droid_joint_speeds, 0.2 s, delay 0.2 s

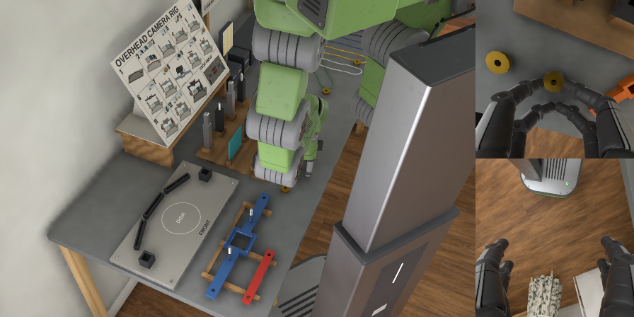R joints 89 -54 42 115 133 129 35, 84 -368 191, 0 0 -100, 98 17 0, 126, tips 18 -74 147, 18 74 147, -18 74 147, -18 -74 147. L joints -51 -14 17 77 151 95 -14, 270 -34 10, 0 0 -100, 81 -59 0, 23, tips 18 18 147, 18 -22 148, -18 -6 144, -18 8 144. Torso joints 842. Base. Camera -494 623 1133, 59 -33 -73, -48 -88 0

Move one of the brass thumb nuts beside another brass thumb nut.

[0.00, 0.00, 0.00, 0.00, 0.00, 0.00, 0.00, 0.00, 0.000, 0.000, 0.000, 0.000, 0.000, 0.000, 0.000, 0.000, 0.000, 0.000, 0.000, 0.000, 0.00, 0.00, 0.00, 0.00, 0.00, 0.00, 0.00, 0.78, 0.000, 0.005, 0.001, 0.000, -0.010, 0.002, 0.000, -0.012, 0.001, 0.000, 0.012, 0.001, 0.000, 0.000, 0.000, 0.00]
